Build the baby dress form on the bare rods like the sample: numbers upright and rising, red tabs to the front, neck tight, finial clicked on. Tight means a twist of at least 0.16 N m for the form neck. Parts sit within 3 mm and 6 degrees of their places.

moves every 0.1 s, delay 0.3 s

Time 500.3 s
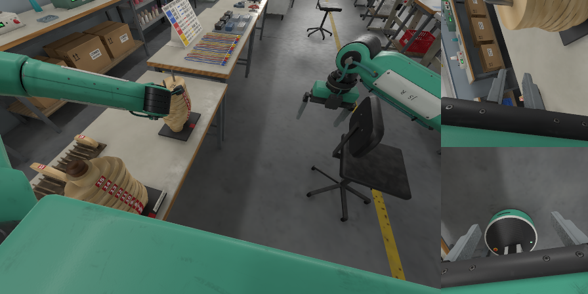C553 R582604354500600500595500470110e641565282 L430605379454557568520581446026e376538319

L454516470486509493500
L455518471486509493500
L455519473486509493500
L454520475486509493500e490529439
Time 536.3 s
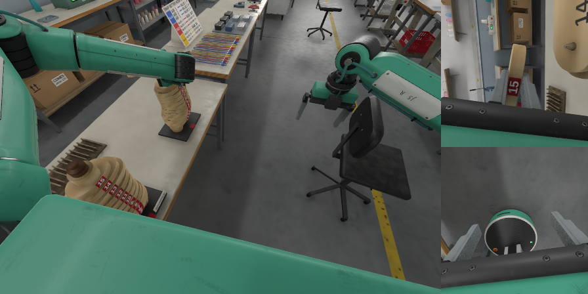C553 R582604354500600500595500470110e641566282 L433586407422528556517596476019e396535333

L521512524509494508500e557521513
L515509517507496506500
L510506511505498504500
L503503505502499502500
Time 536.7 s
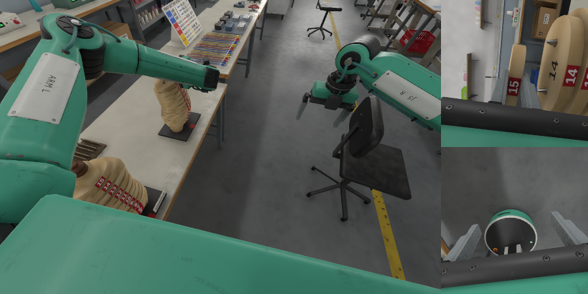C553 R582604353500600500595500470110e641565282 L445592419413507549504600494019e423541343

hold
hold
hold
hold
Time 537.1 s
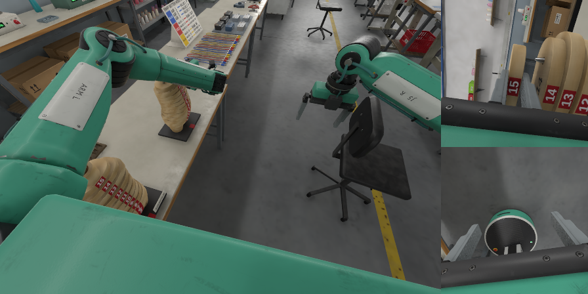C553 R582604353500600500595500470110e641566282 L449595423411499546499600500019e435548345

hold
L499499500
L498500500
L498500499
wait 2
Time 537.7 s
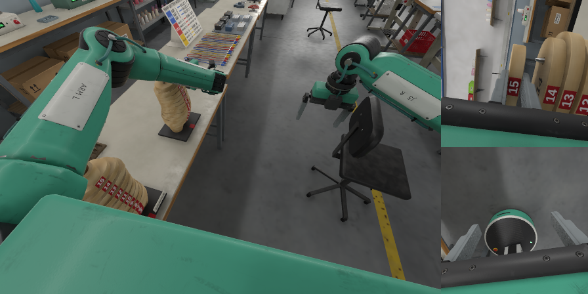C553 R582604353500600500595500470110e641566282 L449595424411500546499600500019e435548345

hold
L499499498500501498500
L499500498499502495500
L498501498498503494500
L497501498498503493500
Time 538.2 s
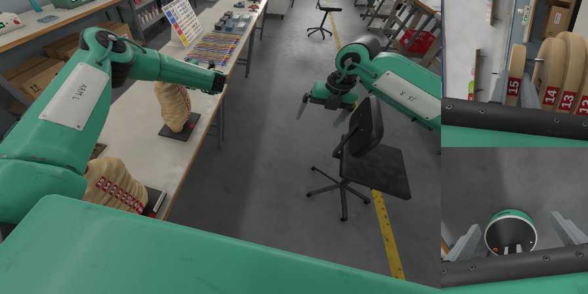C553 R582604353500600500595500470110e641566282 L449595424411500546499600500019e435548346

L498501498498503493500
L499501498498503494500
L499504498499503496500
L499506498499502497500
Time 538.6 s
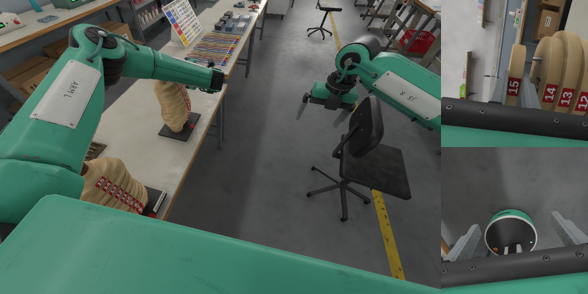C553 R582604353500600500595500470110e641566282 L448596424413508549507600497019e431546345

L499507499
L499507499
L500505499
hold
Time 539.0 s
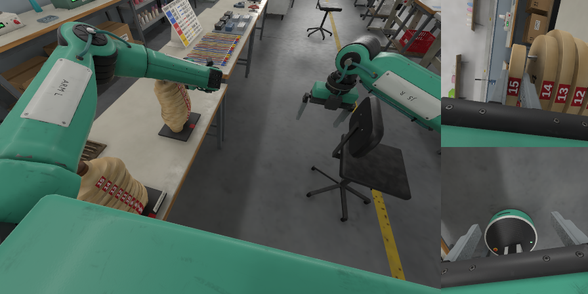C553 R582604353500600500595500470110e641566282 L448598423416515553514599495019e427545345

hold
hold
L499499499501499499500
L500496499501498499500
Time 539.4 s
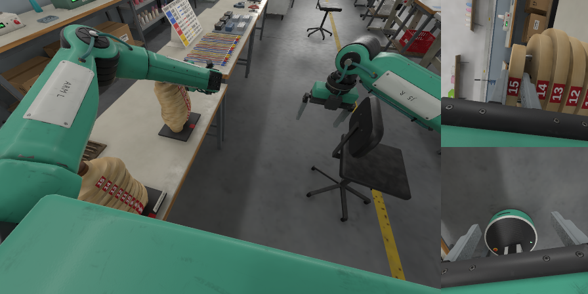C553 R582604354500600500595500470110e641566282 L448600424416515553514599494019e428546345

L500496499500496499500
L500497499500495500500
L500501499500495500500
L500503499
L500502499
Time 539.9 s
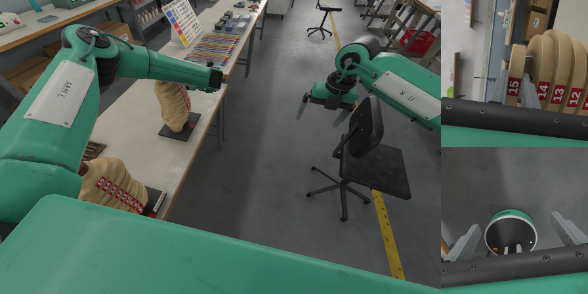C553 R582604353500600500595500470110e641566282 L448599423415516550515599495019e429547345

hold
hold
L499499498500500500515
L499499499500500500507
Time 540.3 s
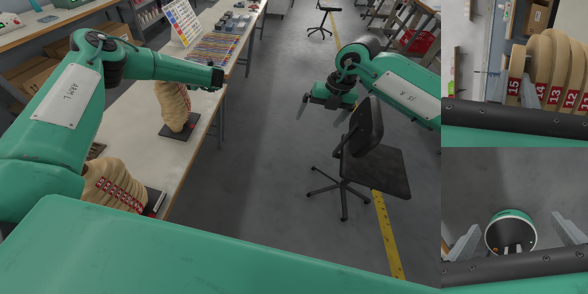C553 R582604353500600500595500470110e641566282 L448600423413516546515599496019e431548345

L501501498500500500500
L508502497
L515500495
L522500492
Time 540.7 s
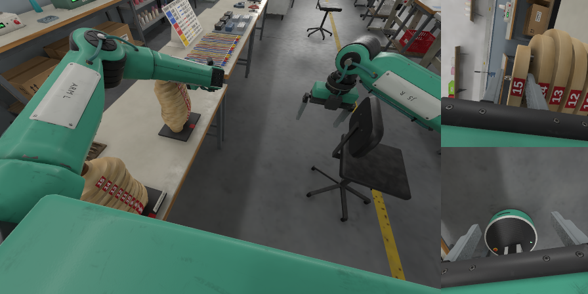C553 R582604354500600500595500470110e641566282 L448599424413515546515599496030e431548346

L523499491
L523500492
L519499493
L511496491500499497500
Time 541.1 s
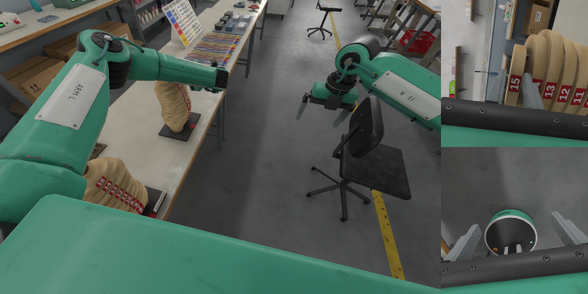C553 R582604353500600500595500470110e641566282 L453600422412515546515599496026e435549346

L502493489500499495500
L491488486500499491500e485482498
L482485481500499487500e473474496
L473481477500498484500
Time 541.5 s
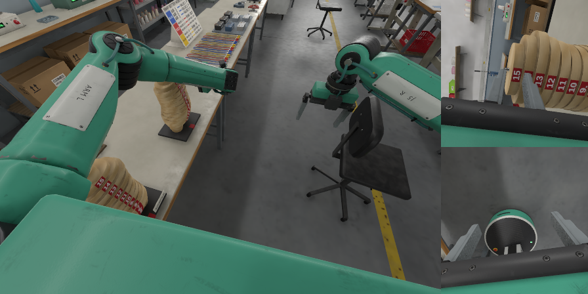C553 R582604353500600500595500470110e640566282 L461600419413516546516599496026e439549346

L467481474500497481500
L464482471501496480500e445476483
L463486470501495481500e447477479
L462490468502493481500
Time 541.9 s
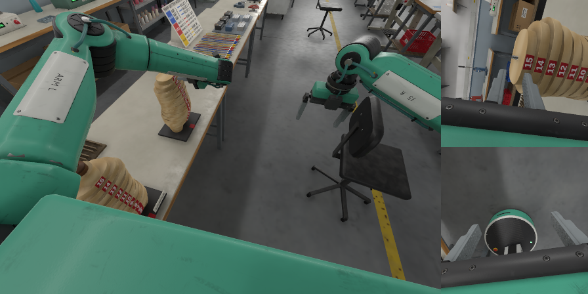C553 R582604353500600500595501470110e640566282 L455594412416531545533594496026e427540344

L461495466503492482500
L460502465503490483500
L459507464504489483500
L459514464505487485500
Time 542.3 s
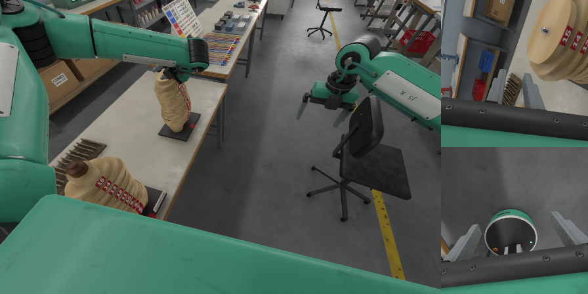C553 R582604354500600500595500470110e641566282 L441588400425553540558582501026e402531335

L460519464505486487500
L461525464504485488500e460518468
L462528466504485488500e464518467
L462531468503485488500e466520465
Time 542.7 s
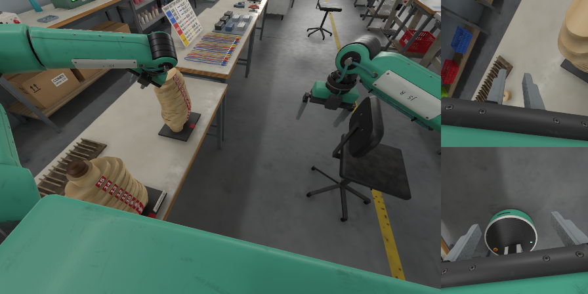C553 R582604354500600500595500470110e641566282 L424591385434567534574565516026e380536322

L463533470502485488500e469520464
L464536471501485487500e472520462
Re500498500 L465536473501486487500e475521461
L465538474500486486500
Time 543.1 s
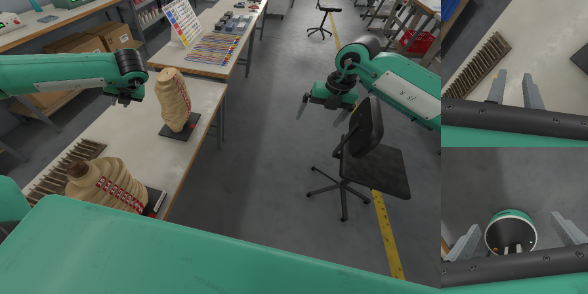C553 R582604354500600500595500470110e641566282 L408603372441577525579549536026e363544307

L466538476500487486500
L466539477500487486500
L467539478499487486500
L468539479499487486500
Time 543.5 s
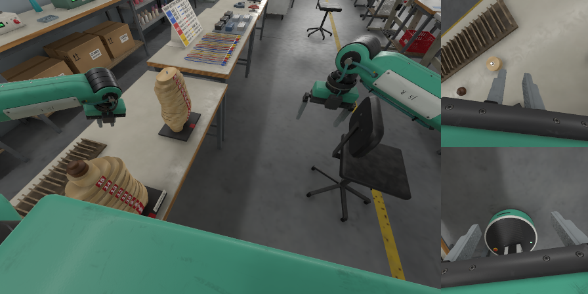C553 R582604354500600500595500470110e641565282 L392619361453587514578533553026e351553289

L468540479499487486500
L468540480499488485500
L468540481499488485500
L472534484500489487500
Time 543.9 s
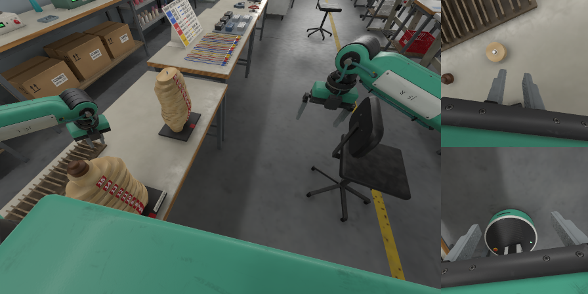C553 R582604354500600500595500470110e641565282 L378636352470595505572518567026e345557273

L477529486500491489500
L483522489500493492500
L489515492500495494500
L495506496
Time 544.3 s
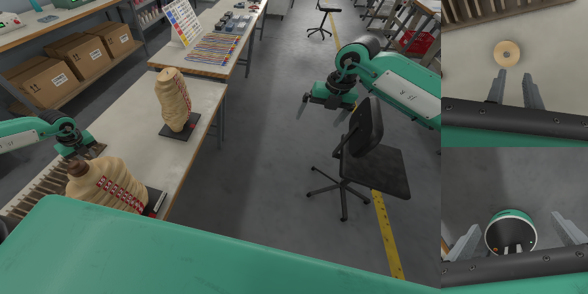C553 R582604354500600500595500470110e641565282 L365653345491600500561505579026e343558264

hold
L501498499500500500500
L501499499
hold
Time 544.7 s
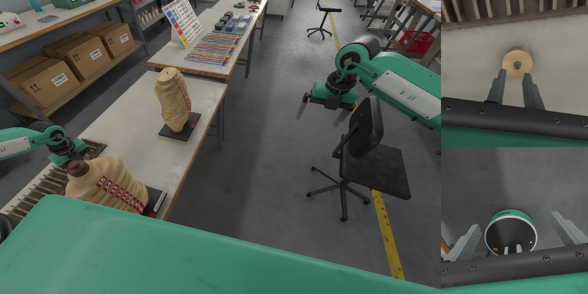C553 R582604354500600500595500470110e641565282 L359661341500600499555500583026e343558262

L501500499500500500540
L501505500500500500540
L501512501500500501540
L501518501500500501529
L501522501501500500500
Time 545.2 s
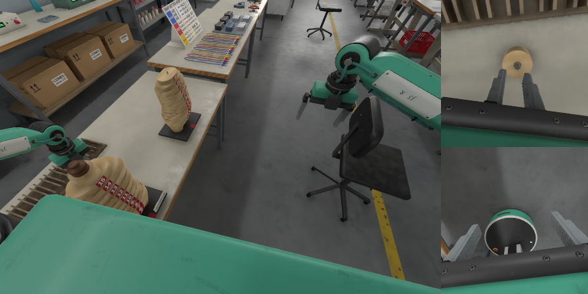C553 R582604354500600500595500470110e641565282 L359661342500600499555500583032e343558262

L501522501501500500500
L501520499
L501516500
L500512499
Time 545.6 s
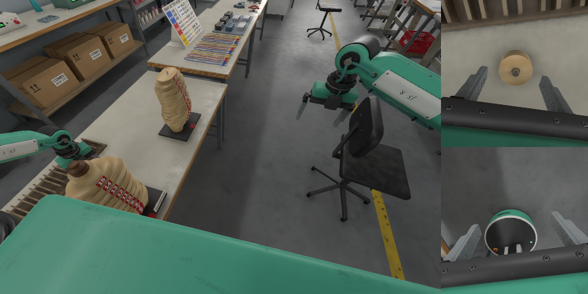C553 R582604354500600500595500470110e641565282 L360668343500600500555500583082e344559268

L500506499
hold
hold
hold
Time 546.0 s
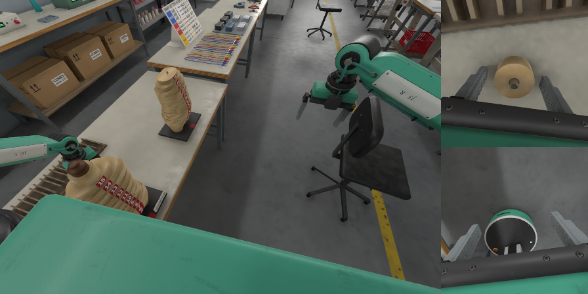C553 R582604354500600500595500470110e641565282 L360676343500600500555500583082e346559273

hold
hold
L502498499
L503498499
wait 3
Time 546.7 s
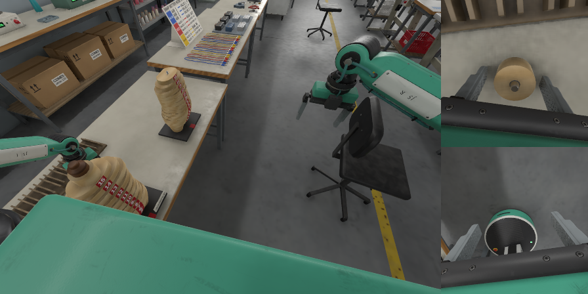C553 R582604354500600500595500470110e641565282 L360677343500600500555500583082e346560274

L500499499500500500495
hold
L501499499500500500495
hold
L501498499500500500495
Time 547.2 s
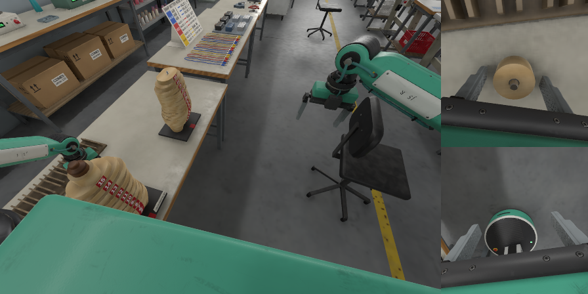C553 R582604354500600500595500470110e641565282 L360677343500600500555500583077e346560274

hold
L500498499501500500495
L500499499
L500499499500500500495
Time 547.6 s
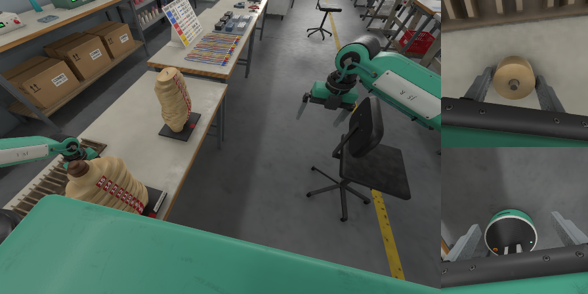C553 R582604354500600500595500470110e641565282 L360677343500600500555500583067e346560274

L501499499
L501499499500500500495
hold
L501499499500500501495
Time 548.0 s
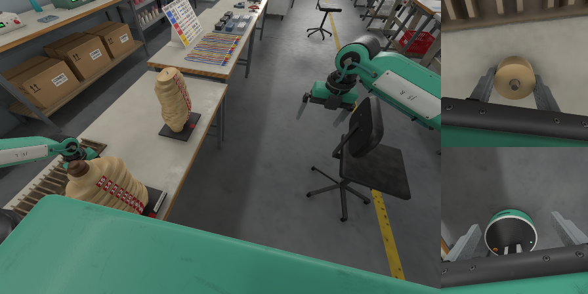C553 R582604354500600500595500470110e641565282 L360677343500600500555500583057e346559274

hold
L501494499500500500500
L500486499
L502476501
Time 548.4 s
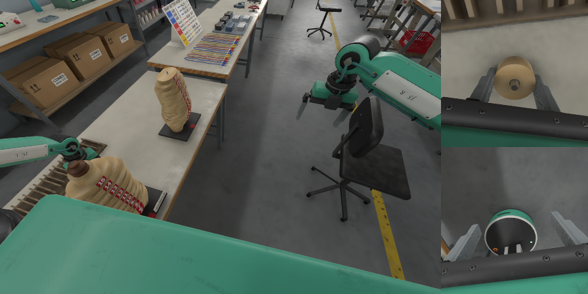C553 R582604354500600500595500470110e641565282 L360677343500600500555500583056e346560274

L506469503500499500500
L513465509500497500500
L520464515500496500500
L526465521499496500500
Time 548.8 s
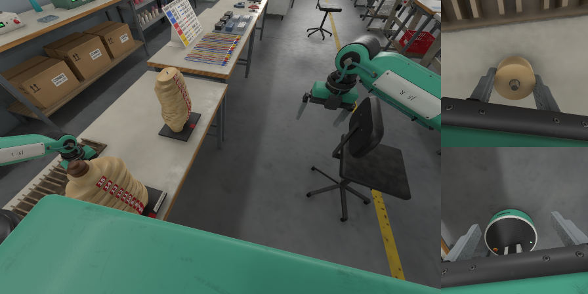C553 R582604354500600500595500470110e641565282 L360672343500600500555500583056e345559270

L530466524499495500500
L533466526500494500500
L534465527500493500500
L533465526499492499500
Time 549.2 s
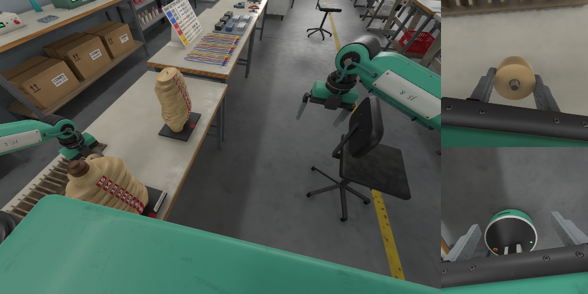C553 R582604354500600500595500470110e641565283 L368657349500600499551501586056e345558270

L533465527499492499500
L533464527499491499500
L532464526499491500500
L532463526499490500500
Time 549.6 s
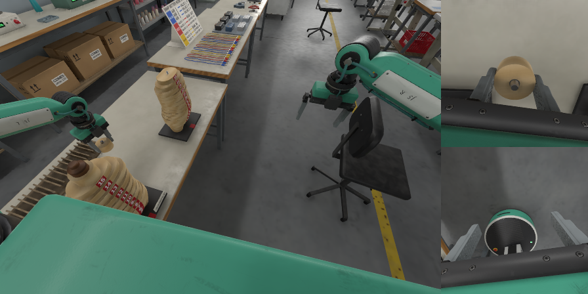C553 R582604354500600500595500470110e641565282 L381643360500600499542501591056e347557279

Re499501501 L532463526500490499500e517489533
L532462526500489499500
L531462526499488499500
L531462526499488499500
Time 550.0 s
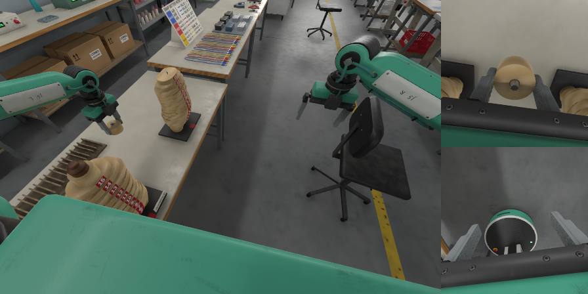C553 R582604354500600500595500470110e641565282 L395628372501600497529503596056e352555291

L531462526499487499500
L531463527500487500500
L532466528500486500500e530484533
L534468530500485500500
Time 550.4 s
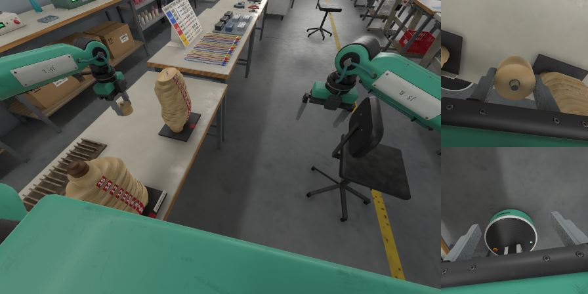C553 R582604354500600500595500470110e641565282 L408613383503600496513504599056e360551303

L535472532500485501500
L536476533501484501500
L537479535501483501500
L537483535501483501500
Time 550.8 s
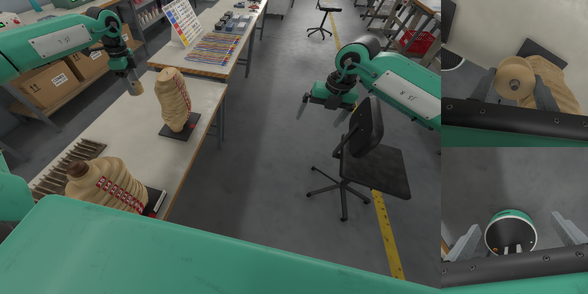C553 R582604354500600500595500470110e641565282 L421598396505600496492505600056e371544316

L537488536502484502500
L535492534502484503500
L530495530502486503500
L523497523502489502500
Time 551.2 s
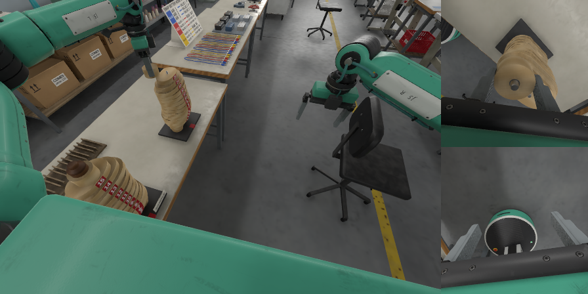C553 R582604354500600500595500470110e641565282 L436590411504600497468505595056e389540330

L516499516502492501500
L509499509501495501500
L503499503
hold
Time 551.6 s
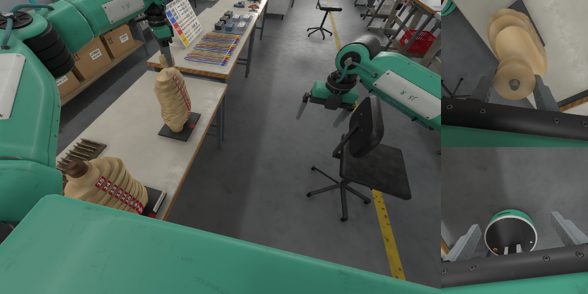C553 R582604353500600500595500470110e641565282 L449588424501600499449502586056e408539339

hold
hold
hold
hold
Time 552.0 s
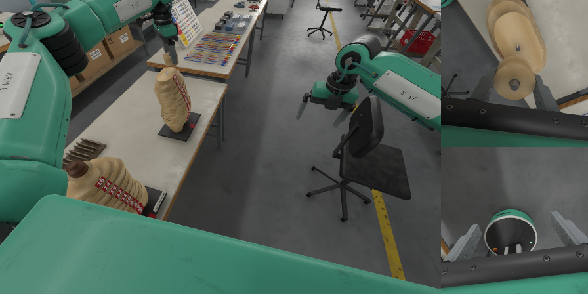C553 R582604353500600500595500470110e641565282 L452588427500600500445500584056e414539341

L499500498
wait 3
L494501494
L488505490
L484508488
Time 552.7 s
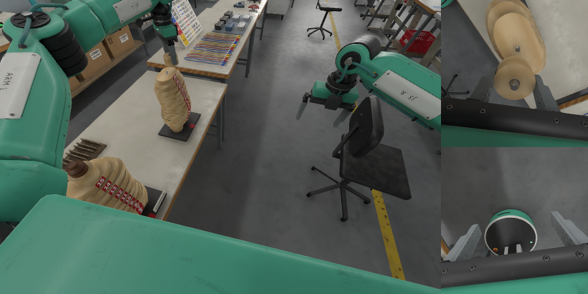C553 R582604353500600500595500470110e641565282 L452588427500600500446501584056e413539340

L485510489
L490512492
L497512496
L500511498
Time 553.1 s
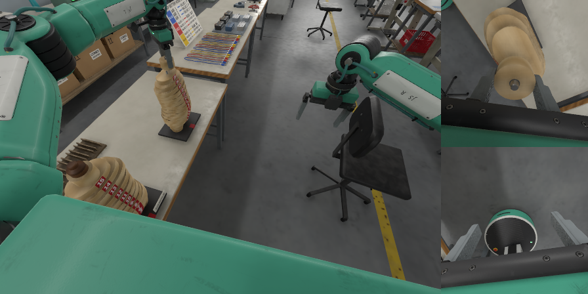C553 R582604353500600500595500470110e641565282 L447591423500600500446500584056e407540339

L500508499
L500504498
hold
hold
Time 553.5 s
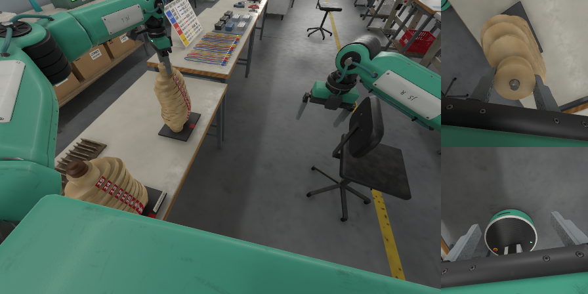C553 R582604353500600500595500470110e641565282 L445596422500600500445501584056e403542337

L500502498500521500500e505501503
L500502498500543500500
L500502498500553500500
L499502498500554500500
